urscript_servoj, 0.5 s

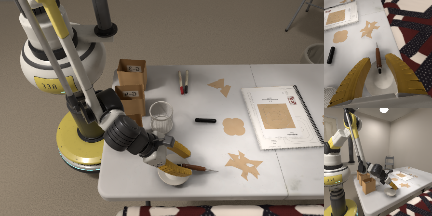R joints -35 58 162 39 66 -63, 468 480 57, 2 70 -71, 100 -2 0, 42. Torso joints 118. Camera 802 402 806, -59 0 -80, 1 100 -1
servoj([-0.6027, 1.0193, 2.8250, 0.6720, 1.1486, -1.0920])
rq_move(159)
set_torso([0.118])

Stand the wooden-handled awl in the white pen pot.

servoj([-0.6154, 1.0613, 2.8391, 0.6588, 1.1402, -1.0813])
rq_move(236)
